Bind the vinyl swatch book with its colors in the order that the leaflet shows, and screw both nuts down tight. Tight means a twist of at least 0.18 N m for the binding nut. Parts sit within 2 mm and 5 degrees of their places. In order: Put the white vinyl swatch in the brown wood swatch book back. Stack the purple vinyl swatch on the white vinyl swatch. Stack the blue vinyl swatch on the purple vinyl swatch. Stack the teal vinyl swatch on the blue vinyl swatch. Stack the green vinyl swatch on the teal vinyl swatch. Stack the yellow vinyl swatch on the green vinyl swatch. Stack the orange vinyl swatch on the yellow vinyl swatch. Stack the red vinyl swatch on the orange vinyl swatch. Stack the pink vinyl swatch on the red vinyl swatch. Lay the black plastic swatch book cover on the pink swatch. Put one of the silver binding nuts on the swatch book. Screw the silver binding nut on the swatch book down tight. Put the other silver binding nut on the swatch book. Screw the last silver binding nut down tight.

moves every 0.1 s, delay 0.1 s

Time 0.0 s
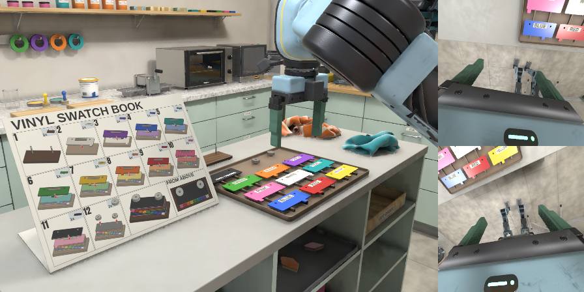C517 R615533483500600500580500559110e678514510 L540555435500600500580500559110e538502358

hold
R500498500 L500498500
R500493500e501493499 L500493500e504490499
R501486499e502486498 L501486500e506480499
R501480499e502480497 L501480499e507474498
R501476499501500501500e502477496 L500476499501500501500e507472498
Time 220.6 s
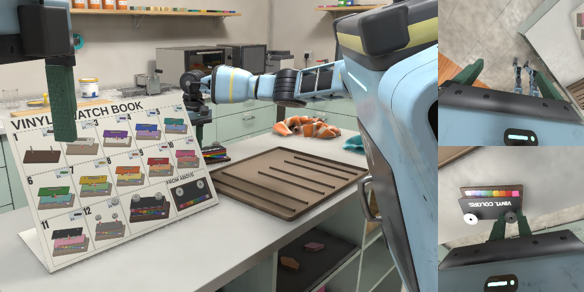C517 R480596547500600500410500456024e551542516 L458527327499600500519500598110e516466275

R500502500500554500500
R500503500500554500500
R500503500499555500500
R500503500499555500500
R500503500499554499500
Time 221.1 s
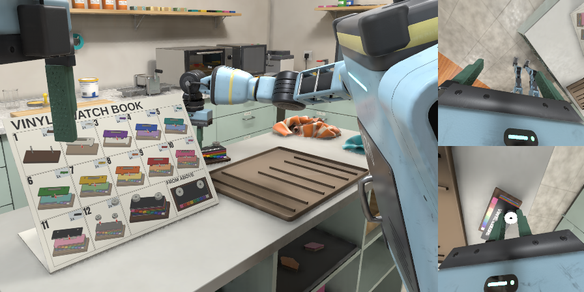C517 R480596547499600500416500554024e551544515 L458527327499600500519500598110e516466275

R500503500499555499500
R500503500499555499500
R501503500500554500500
R501503500500551500500
R501503500499532500500
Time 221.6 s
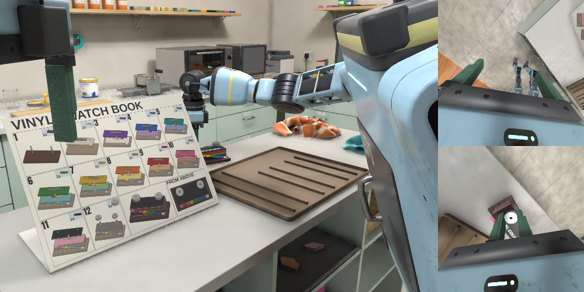C517 R480596547499600500500500600024e551545514 L458527327499600500519500598110e516466275

hold
R500503500499502499500
hold
hold
R501503500500500500515
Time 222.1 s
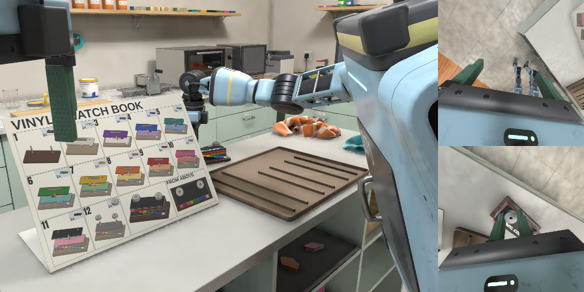C517 R480596547499600500510500599024e550545514 L458527327499600500519500598110e516466275

R501503500500500500514
R500502500
hold
hold
R501497499
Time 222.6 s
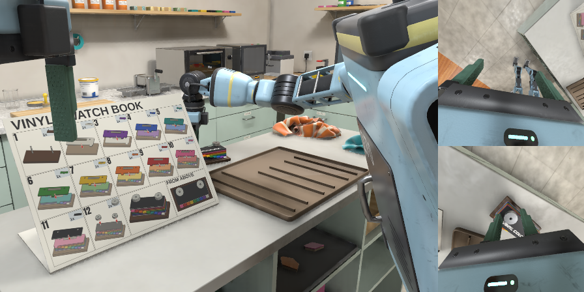C517 R480597547499600500510500599038e550546514 L458526327499600500519500598110e516466275

R501495499500497500500
R500496500500478500500
R500499500500457500500
R500500500500448500500
R500500501500446500500
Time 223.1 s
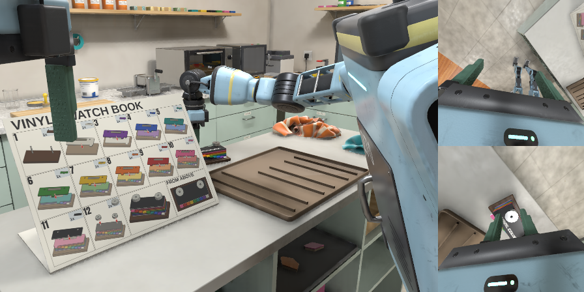C517 R481595547500600499458500591038e551544515 L458526327499600500519500598110e516466275

R500500500500446500500
R500501499500446501500
R499501500500446501500
R500500500500446500500
R500500500501446500500
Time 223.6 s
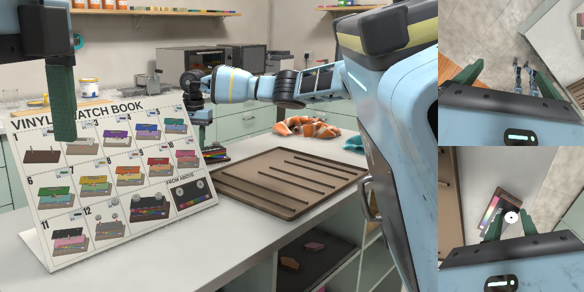C517 R481596547500600499401500510038e551542516 L458526327499600500519500598110e516466275

R500500500500446501500
R501500500500446500500
R501500501501446500500
R500500500500447501500
R500500500500447500500
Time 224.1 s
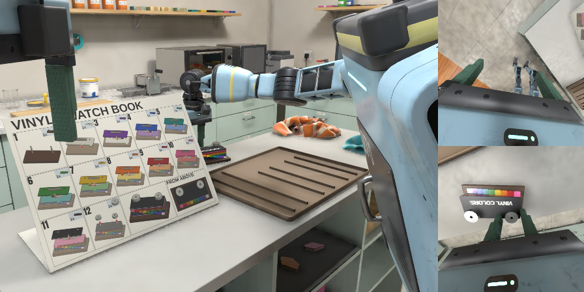C517 R481596547500600500440499420038e552541517 L458527327499600500519500598110e516466275

R500500501500446500500
R500500500500446500500
R500500500500446501500
R500500500500446501500
R500500500500446500500
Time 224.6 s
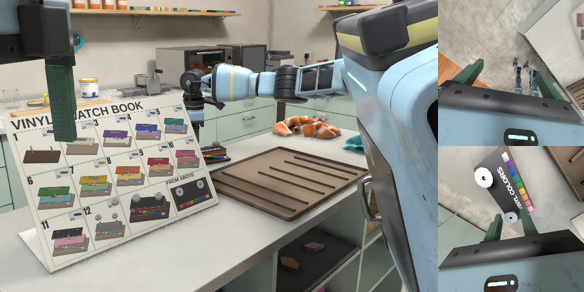C517 R481596547499600500538500407038e552539517 L458527327499600500519500598110e516466275

R500500499500446500500
R500500499500446500500
R500499500500446500500
R500500500500447501500
R500501500500447501500
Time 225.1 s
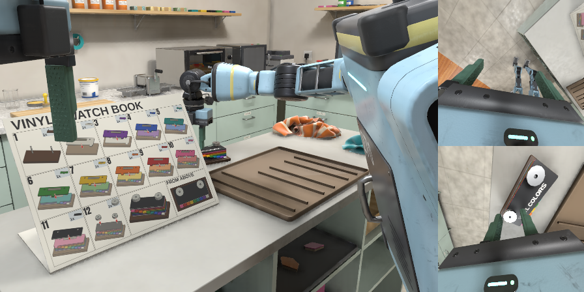C517 R481595547499600499599501484038e552538517 L458527327499600500519500598110e516466275

R500501501500446500500
R500500501500446500500
R499500500500446500500
R499500500501450500500
R499501499500469500500
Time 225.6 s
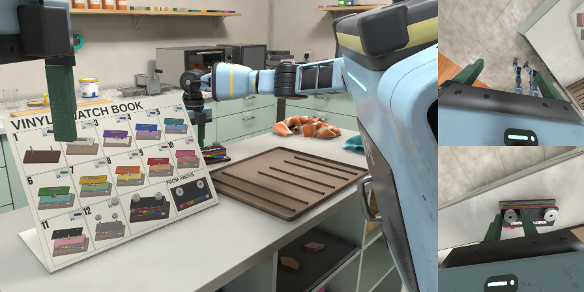C517 R480596547500600500566501575038e552537517 L458527327499600500519500598110e516466275

R500500500500489500500
R500500500
hold
hold
R500500500500500500462
hold
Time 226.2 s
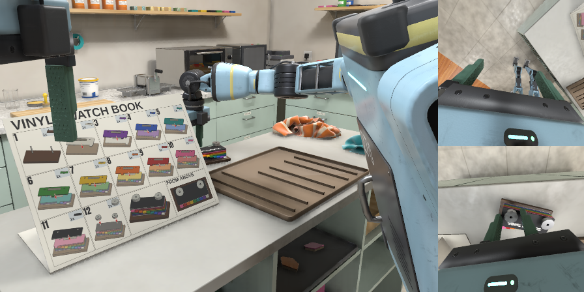C517 R480596547500600500559501581036e552537517 L458527327499600500519500598110e516466275

hold
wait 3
R500502500
R501505499
R501507499500512500500
R500507500499533500500
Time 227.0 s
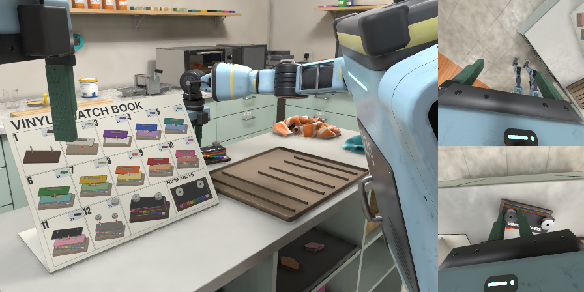C517 R481596547499600500564501577026e552537517 L458527327499600500519500598110e516466275

R500506500499547499500
R500505500500552499500
R500505500500553500500
R500504500499553500500
R500504500499553499500
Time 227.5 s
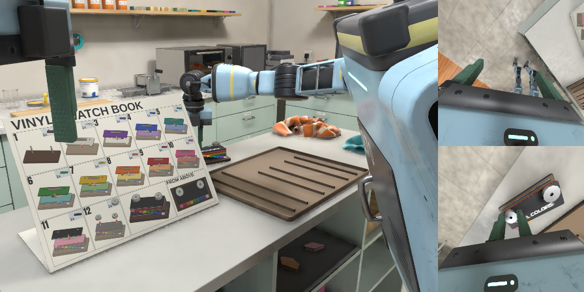C517 R480596547499600500600501492024e552538517 L458527327499600500519500598110e515466275

R500504500499553499500
R500505500500553500500
R500505500500553499500
R501505500499552499500
R501505500499552500500e500508499
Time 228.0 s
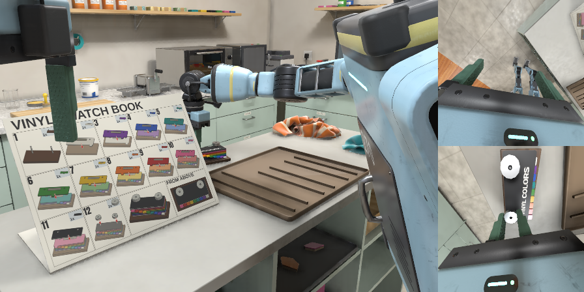C517 R480596547499600500548500412024e551539517 L458527327499600500519500598110e516466275

R501505500499553499500
R501505500499553499500
R501505500500553499500
R502504500499553499500
R502504500499553499500
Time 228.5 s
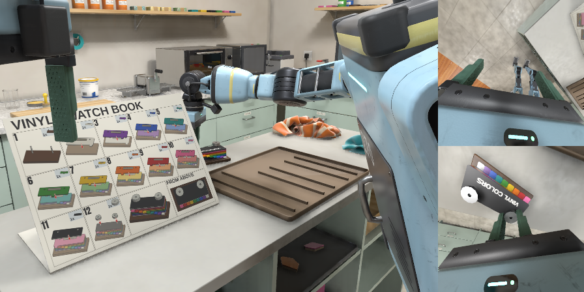C517 R480596547499600500453499412024e551542516 L458527327499600500519500598110e516466275

R501504500499553499500
R501504499499553499500
R501504499499553499500
R501504499499553499500
R501504499499553499500
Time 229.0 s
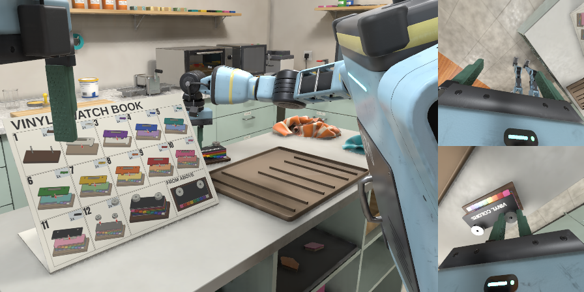C517 R480596547499600500400499492024e551543516 L458527327499600500519500598110e516466275

R501504499499540499500
R501504499499520499500
hold
hold
hold
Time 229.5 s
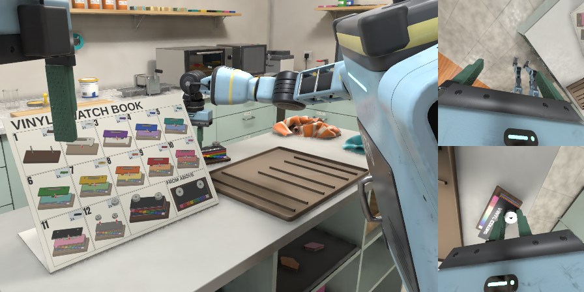C517 R481596547499600500404499528024e551543515 L458527327499600500519500598110e516466275

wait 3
R501504499500514499500
R501504499500527499500
R500504499499532499500
R500504499499530499500
R500504499499519500500
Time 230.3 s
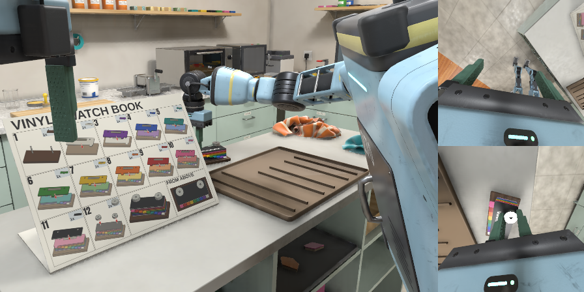C517 R480596547499600499424500565024e551544515 L458527327499600500519500598110e516466275

R501504500500508500500
hold
hold
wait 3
R501505500
R501506500500503499500
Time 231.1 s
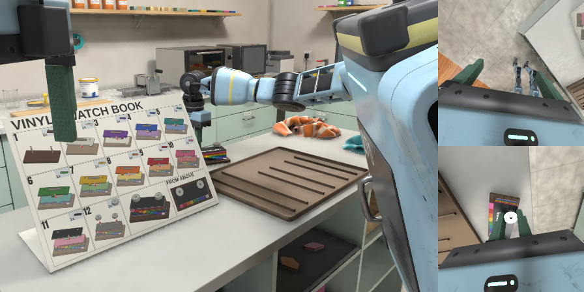C517 R480596547499600499429500570024e551544515 L458526327499600500519500598110e516466275

R501507500500515499500
R502507500500525499500
R502507500500519499500
R502507500500508499500
hold
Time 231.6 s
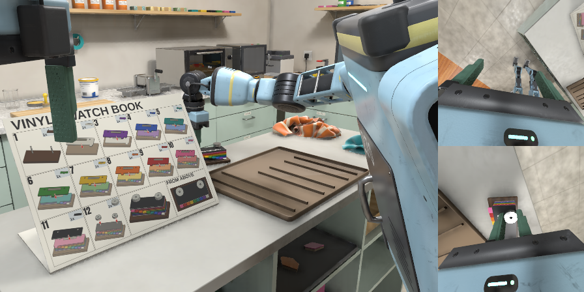C517 R480597547499600500448500585024e551545515 L458527327499600500519500598110e516466275

hold
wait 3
R501507500499513499500
R501507501499522499500
R501506501500517499500
hold
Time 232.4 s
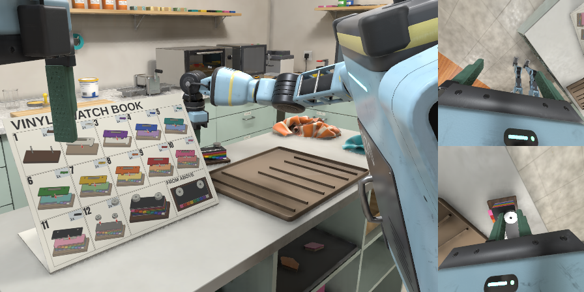C517 R480597547499600499465500594024e551545515 L459527327499600500519500598110e516466275

hold
hold
hold
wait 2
R501506501500518499500
R501506501500533499500
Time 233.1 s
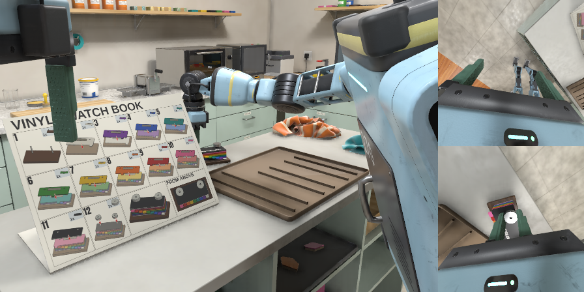C517 R480597547499600500477500597024e551545515 L458526327499600500519500598110e516466275

R501506501500525499500
hold
hold
hold
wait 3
R502503502500501499536
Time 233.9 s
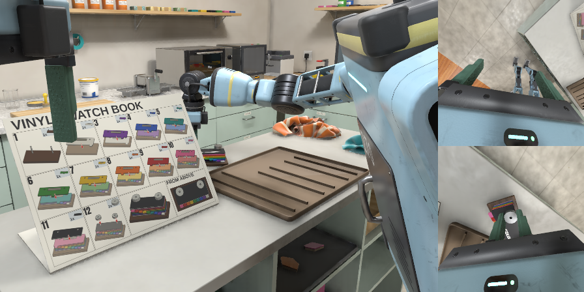C517 R480597546499600500498500600024e550546514 L458527327499600500519500598110e516466275

R502501502
R501498501
R501496499
R500497500
R500497501
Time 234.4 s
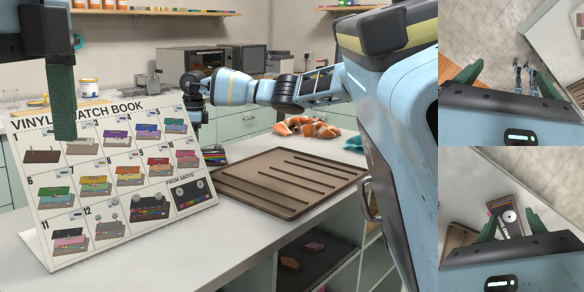C517 R481596547500600500499500600060e551545515 L458526327499600500519500598110e516466275

R501490501
R504480499
R513474494
R524473487
R534475483
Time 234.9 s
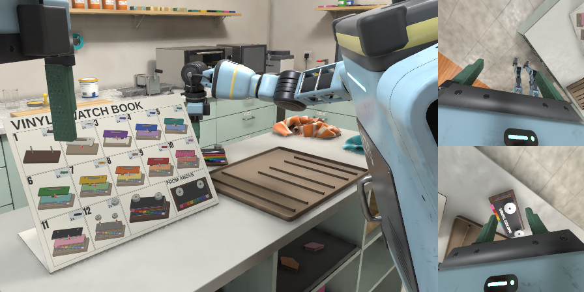C517 R485587545500600500499500600060e558543519 L458526327499600500519500598110e516466275

R538477481499500500500e543496514
R531483483e531506506
R523489486e515520497
R519492489e508525493
R517495493e507518495
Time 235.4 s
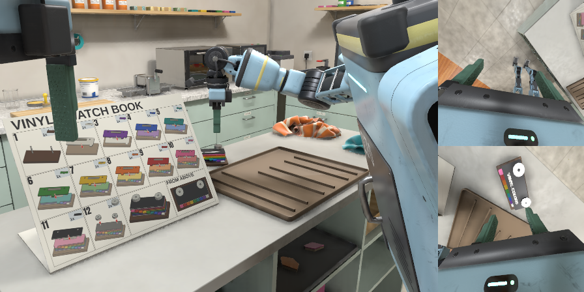C517 R501576536499600500499500600060e573548521 L458526327499600500519500598110e516466275

R510498497e504508497
Re501503499
hold
hold
hold
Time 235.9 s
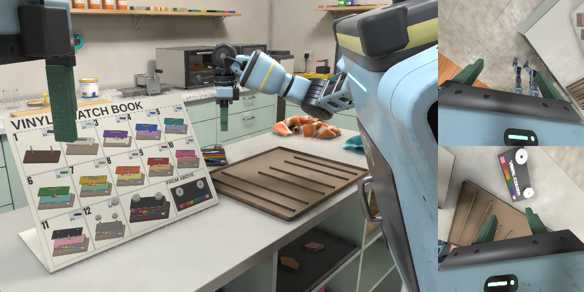C517 R504575535500600499499501600060e574550520 L458527327499600500519500598110e516466275

hold
R500500500
hold
hold
hold
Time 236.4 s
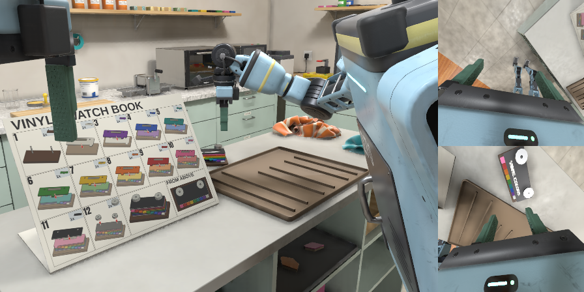C517 R504575535500600499499501600060e574550520 L458526327499600500519500598110e516466275

hold
hold
hold
hold
hold
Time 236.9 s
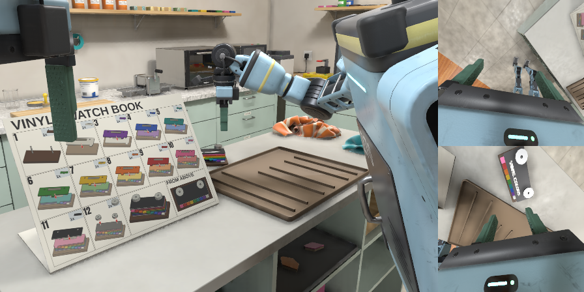C517 R504575535500600499499501600060e574550520 L458526327499600500519500598110e516466275

done
